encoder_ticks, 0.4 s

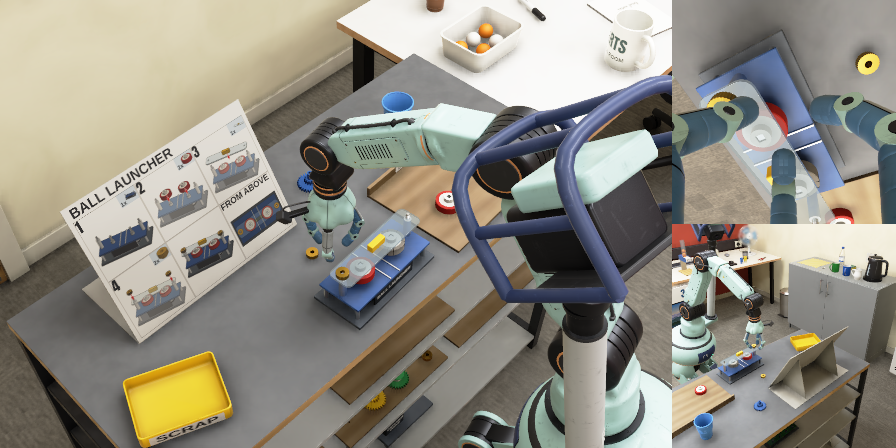R joints 4 13 97 1 59 64, 466 -32 145, 0 0 -100, 37 -93 0, 40, tips 0 -27 146, 24 14 147, -24 14 146. Torso joints 149. Base. Camera -67 864 1367, 34 -58 -75, -87 -49 -2
2095,2195,3148,2061,2722,2772,40,0,-27,146,24,14,147,-24,14,146,149,0,0,2048

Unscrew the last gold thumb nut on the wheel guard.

2055,2131,3243,2055,2696,3079,40,0,-28,146,24,13,147,-24,14,146,149,0,0,2048
